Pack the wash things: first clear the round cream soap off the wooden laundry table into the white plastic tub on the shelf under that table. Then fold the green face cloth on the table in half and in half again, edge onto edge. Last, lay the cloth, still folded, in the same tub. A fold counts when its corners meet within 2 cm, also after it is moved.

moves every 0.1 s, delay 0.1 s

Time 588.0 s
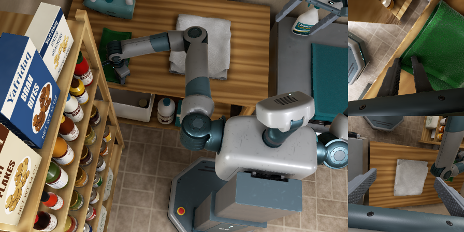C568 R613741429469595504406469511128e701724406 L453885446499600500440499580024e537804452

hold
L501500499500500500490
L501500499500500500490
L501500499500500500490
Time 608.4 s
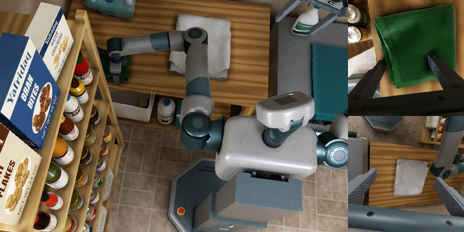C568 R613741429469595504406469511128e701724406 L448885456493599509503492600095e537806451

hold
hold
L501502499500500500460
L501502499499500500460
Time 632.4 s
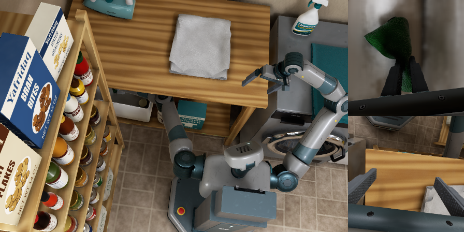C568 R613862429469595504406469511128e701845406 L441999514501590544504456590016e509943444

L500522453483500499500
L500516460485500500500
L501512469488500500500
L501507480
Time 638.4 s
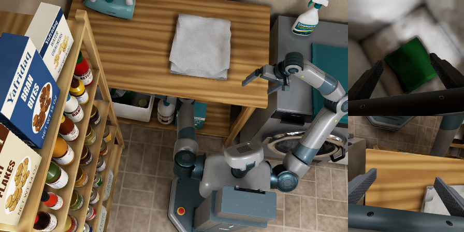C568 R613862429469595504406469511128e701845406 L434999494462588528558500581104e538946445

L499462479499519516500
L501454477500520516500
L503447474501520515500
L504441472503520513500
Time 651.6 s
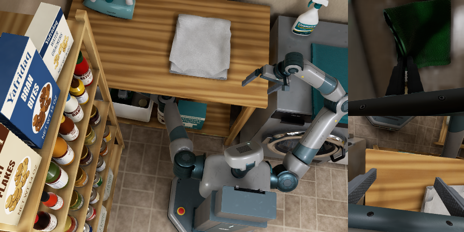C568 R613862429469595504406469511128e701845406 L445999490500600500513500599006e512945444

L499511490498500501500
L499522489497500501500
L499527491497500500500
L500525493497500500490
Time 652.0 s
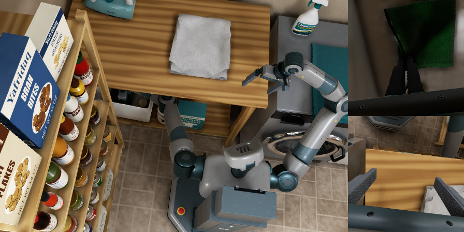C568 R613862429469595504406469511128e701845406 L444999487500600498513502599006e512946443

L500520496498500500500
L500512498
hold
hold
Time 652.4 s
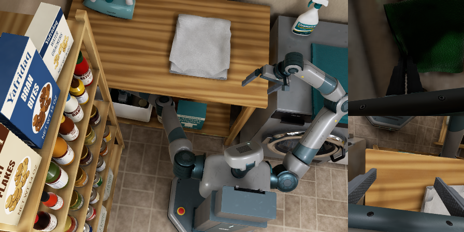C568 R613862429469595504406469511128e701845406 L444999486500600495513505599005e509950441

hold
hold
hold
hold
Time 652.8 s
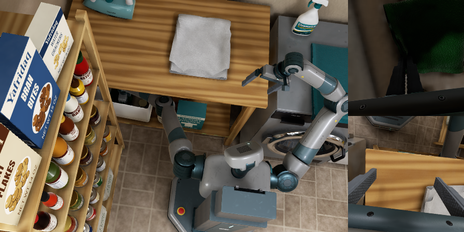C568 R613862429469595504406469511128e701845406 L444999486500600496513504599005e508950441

L500499496496500501513
L500499492492500501500
L498498487489500501500
L497495485488500501500
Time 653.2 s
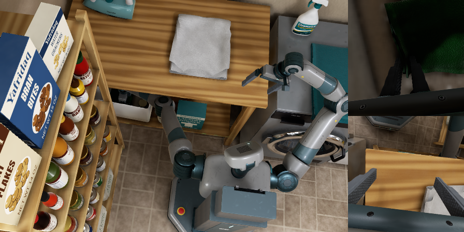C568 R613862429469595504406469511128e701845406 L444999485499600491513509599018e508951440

L496485488
L496477494497500501500
L497477498500500500500
hold
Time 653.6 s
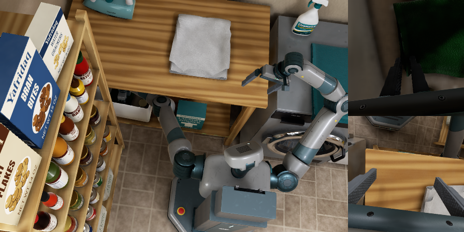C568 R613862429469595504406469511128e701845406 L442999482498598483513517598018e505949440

hold
hold
hold
L488489508505500498540
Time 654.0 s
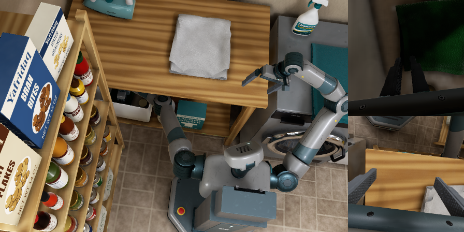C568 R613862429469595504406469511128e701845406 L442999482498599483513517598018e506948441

L477480515509500496540
L466472522513500495540
L463469524515500494540
L462468525516500493540
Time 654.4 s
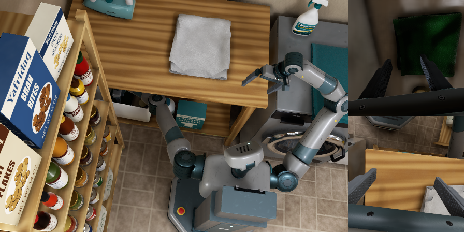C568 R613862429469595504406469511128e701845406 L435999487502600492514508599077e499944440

L464469524516500493512
L474476517
L486485510
hold
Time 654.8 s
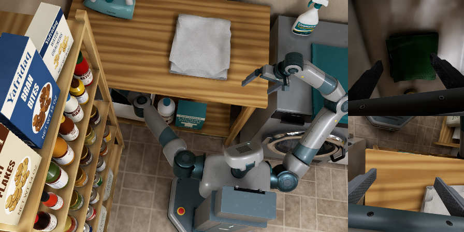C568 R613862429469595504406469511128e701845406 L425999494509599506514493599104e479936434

L499496501502499500500
hold
L501498499
hold
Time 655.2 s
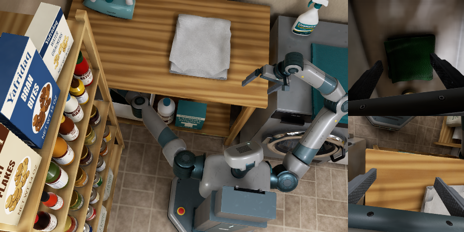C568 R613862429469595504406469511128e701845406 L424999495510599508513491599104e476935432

hold
L510503493496502502460
L520508487493503504460
L532515480488505506460
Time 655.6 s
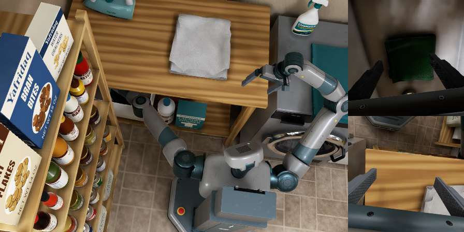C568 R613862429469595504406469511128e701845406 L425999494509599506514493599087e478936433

L539518474485505507460
L540521472484505508467
L538523474485505507500
L530526480489504506500
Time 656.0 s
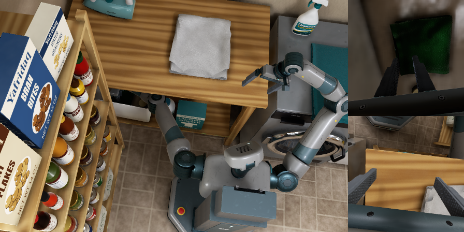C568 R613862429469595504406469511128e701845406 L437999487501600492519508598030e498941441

L521526486493503504500
L513527491
L508525494
L506522496499500500500
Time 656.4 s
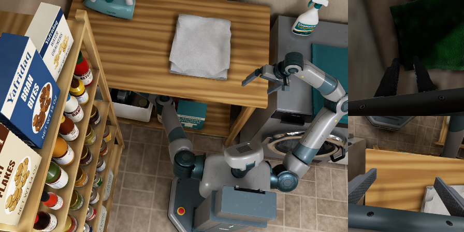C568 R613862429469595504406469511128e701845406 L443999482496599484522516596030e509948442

L505518498
L503511499
L502506501
L502502507501500500500
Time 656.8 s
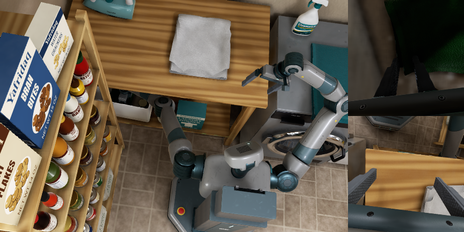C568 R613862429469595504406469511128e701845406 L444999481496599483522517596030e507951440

L503500514502500500500
L504500518503500499500
L504499519504500499500
L503499513
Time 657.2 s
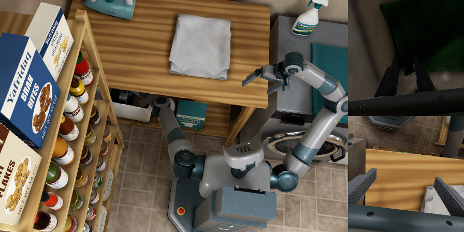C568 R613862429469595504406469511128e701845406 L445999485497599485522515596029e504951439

hold
L502499503
hold
hold
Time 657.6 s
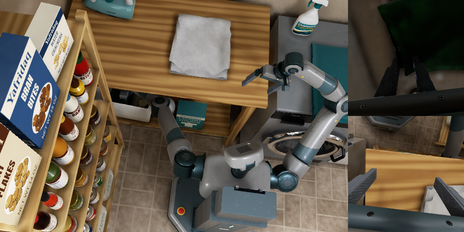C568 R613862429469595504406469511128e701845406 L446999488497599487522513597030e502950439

hold
L501499500498500500500
L500498500495500501500
L500498499
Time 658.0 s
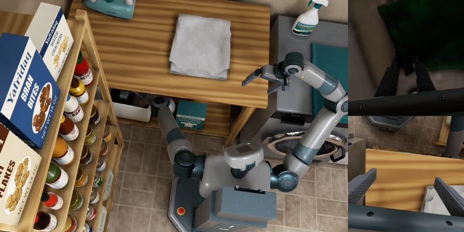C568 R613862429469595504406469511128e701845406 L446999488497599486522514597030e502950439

hold
hold
hold
hold
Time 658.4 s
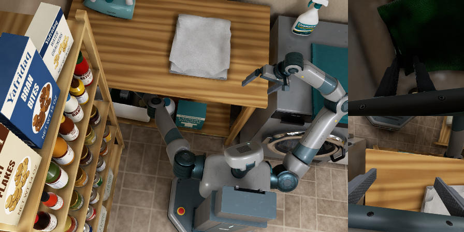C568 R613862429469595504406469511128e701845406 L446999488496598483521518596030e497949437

L500499498500500500490
L500499498500500500490
L500499498500500500490
L501499499500500500490
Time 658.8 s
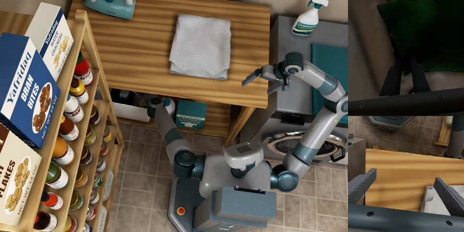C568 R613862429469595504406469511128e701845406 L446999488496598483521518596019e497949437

L501499499500501500491
L501499499500501500495
hold
hold
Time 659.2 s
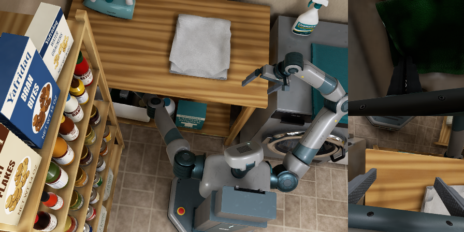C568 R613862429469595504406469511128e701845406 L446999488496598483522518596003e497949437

hold
hold
hold
hold
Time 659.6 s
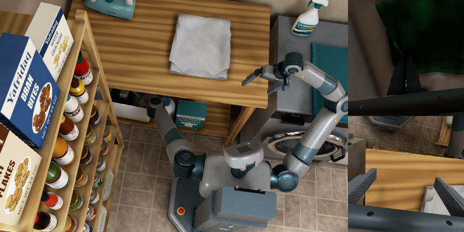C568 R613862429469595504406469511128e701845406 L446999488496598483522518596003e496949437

hold
hold
hold
hold
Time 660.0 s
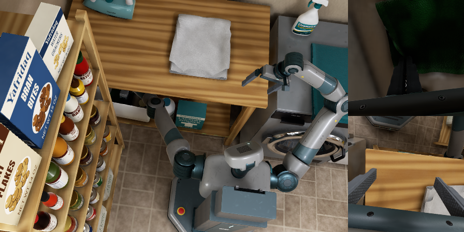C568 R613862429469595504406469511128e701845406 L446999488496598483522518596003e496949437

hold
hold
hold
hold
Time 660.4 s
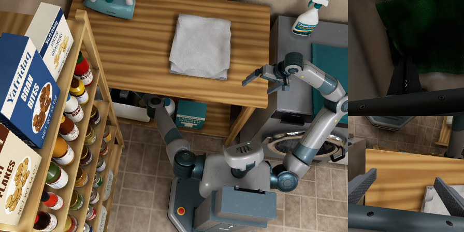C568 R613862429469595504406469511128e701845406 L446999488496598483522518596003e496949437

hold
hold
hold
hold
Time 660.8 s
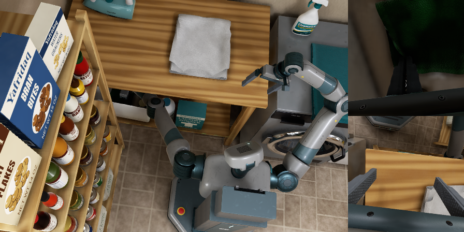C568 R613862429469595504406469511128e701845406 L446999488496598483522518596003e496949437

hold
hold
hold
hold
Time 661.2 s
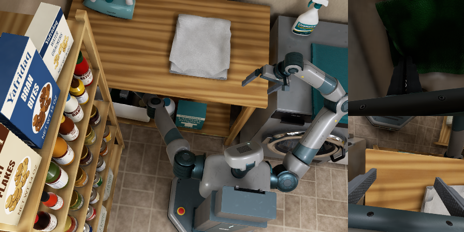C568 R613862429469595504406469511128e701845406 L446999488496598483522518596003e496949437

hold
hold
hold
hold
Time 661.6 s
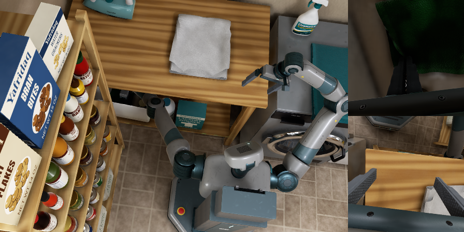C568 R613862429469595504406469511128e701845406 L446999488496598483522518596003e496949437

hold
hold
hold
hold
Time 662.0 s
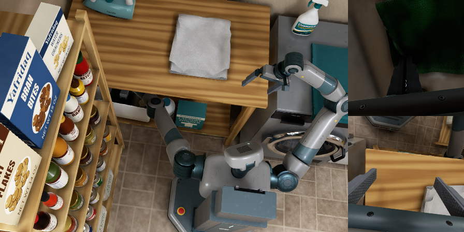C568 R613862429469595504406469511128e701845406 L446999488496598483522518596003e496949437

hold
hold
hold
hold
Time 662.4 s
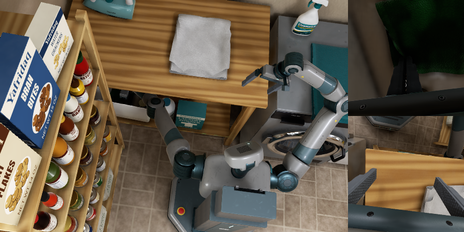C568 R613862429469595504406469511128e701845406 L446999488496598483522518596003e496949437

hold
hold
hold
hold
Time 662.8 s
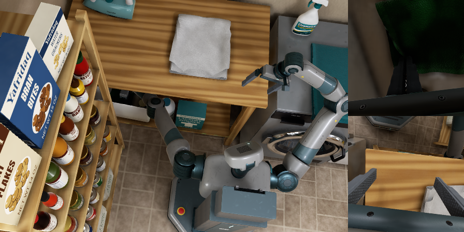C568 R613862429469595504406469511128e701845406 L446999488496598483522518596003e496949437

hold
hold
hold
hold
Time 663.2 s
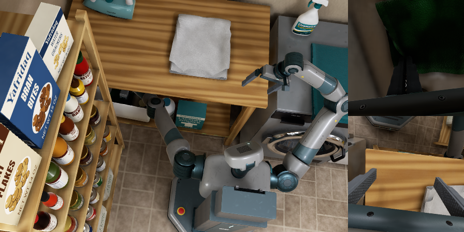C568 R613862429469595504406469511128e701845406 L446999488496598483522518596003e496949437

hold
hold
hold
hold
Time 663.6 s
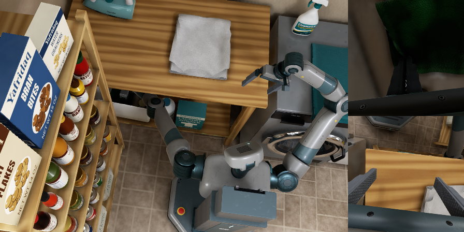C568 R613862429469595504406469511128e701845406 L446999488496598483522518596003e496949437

L500494500501500500500
L499491500503500500500
L496488500504499500500
L492489498506500499500
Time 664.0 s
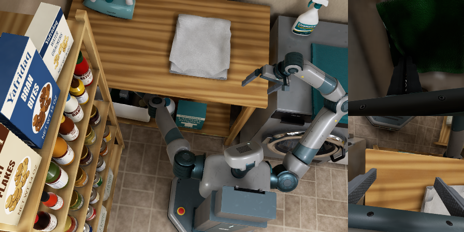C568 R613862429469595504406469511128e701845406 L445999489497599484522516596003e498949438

L489493497506500499500
L488498496506500499500
L491504497505500499500
L494508497504500500500
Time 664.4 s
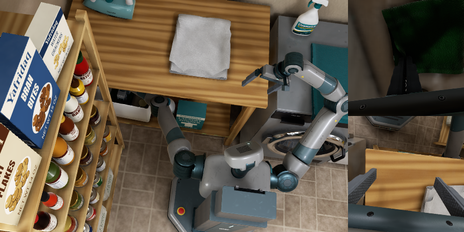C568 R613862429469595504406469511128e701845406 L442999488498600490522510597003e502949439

L497507498503500500500
hold
hold
hold
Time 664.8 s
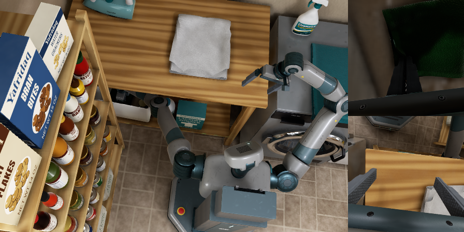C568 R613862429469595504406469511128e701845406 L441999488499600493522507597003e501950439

L500495499500502500500
L499491499500504500500
L496491500500508500500
L493494501500511500500
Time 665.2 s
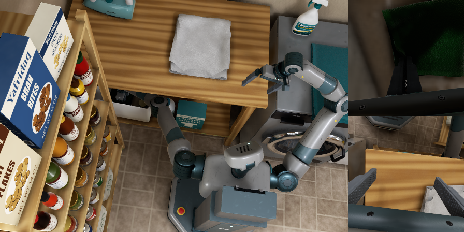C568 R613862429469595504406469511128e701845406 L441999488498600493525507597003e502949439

L493500501500511500500
L495505500
hold
L500503500501502500500
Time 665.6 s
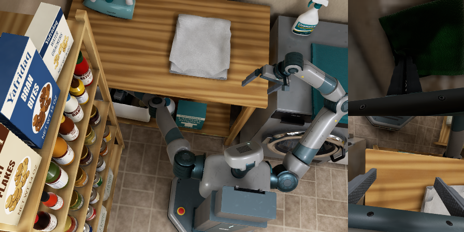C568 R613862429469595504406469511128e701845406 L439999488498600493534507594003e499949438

hold
hold
hold
L499498495498500501515
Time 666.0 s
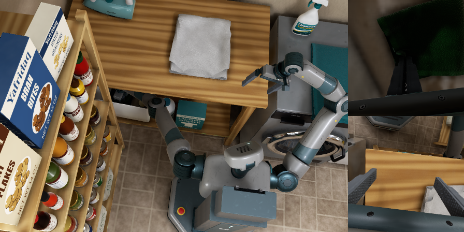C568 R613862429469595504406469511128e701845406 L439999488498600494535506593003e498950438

L497497491496500502500
L495497485493500503500
L494495482491500503500
L495490484492500503500
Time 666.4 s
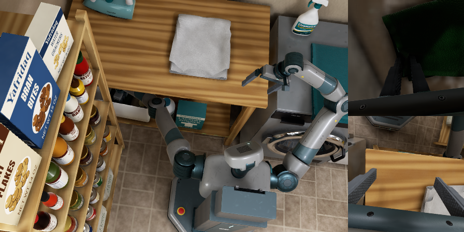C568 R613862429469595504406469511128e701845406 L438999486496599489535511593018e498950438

L497484490494500502500
L502475501500500500500
L504470508505500498500
L505475510
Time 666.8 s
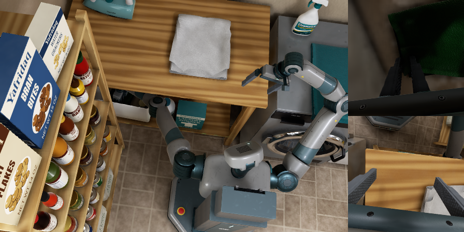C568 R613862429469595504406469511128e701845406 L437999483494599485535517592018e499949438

L503485506504500499500
L502494502
hold
hold
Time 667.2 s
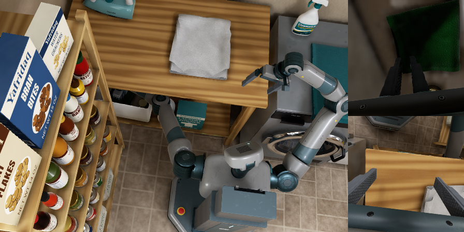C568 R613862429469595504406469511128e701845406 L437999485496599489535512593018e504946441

hold
L497483507505501505540
L493468515509503511540
L491454521513504516540e552491518
